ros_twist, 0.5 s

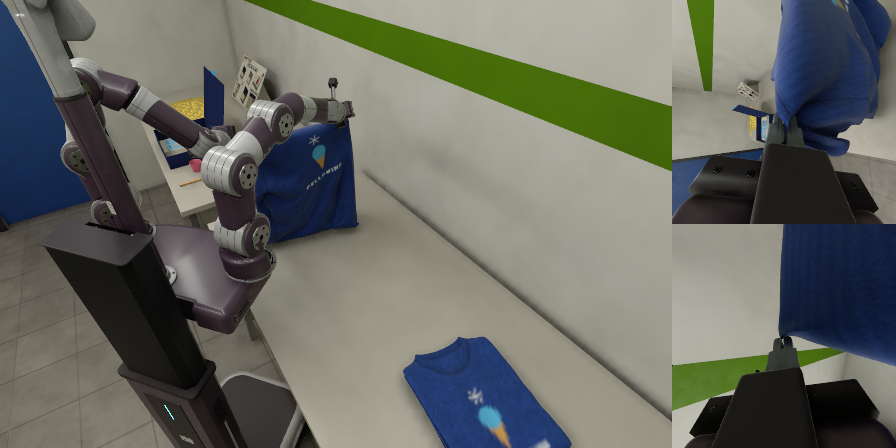R 683 -234 484, 90 9 -42, -24 92 -30, 2. L 397 6 485, 88 13 -46, -43 -22 -88, 7. Base. Camera -527 -663 1034, 72 29 -63, 34 -94 -5

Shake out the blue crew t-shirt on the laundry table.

right_twist: {linear: {x: -0.083, y: -0.107, z: -0.152}, angular: {x: -0.15, y: 0.22, z: 0.00}}
right_gripper: {position: 0.001}
left_twist: {linear: {x: -0.087, y: -0.107, z: -0.148}, angular: {x: -0.17, y: 0.26, z: -0.02}}
left_gripper: {position: 0.000}
cmd_vel: {linear: {x: 0.000, y: 0.000}, angular: {z: 0.000}}
